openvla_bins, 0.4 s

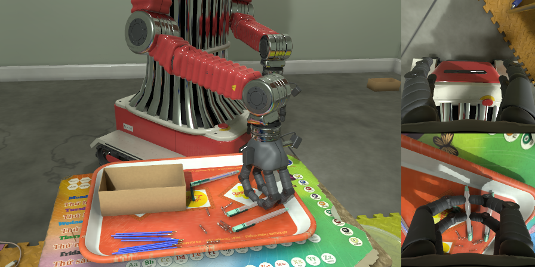R 137 147 745, 5 94 33, 49 27 -83, 4, tips 18 -11 130, 18 9 130, -18 10 131, -18 -10 130. L 205 -30 1081, -2 90 44, -61 34 -72, 126, tips 18 74 147, 18 -74 147, -18 -74 147, -18 74 147. Camera 703, 1 -90 -43

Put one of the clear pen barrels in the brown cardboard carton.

111 99 116 132 134 125 0 128 129 127 128 127 127 128 127 127 128 129 127 128 128 128 128 128 128 255 128 128 128 128 128 128 128 128 128 128 128 128
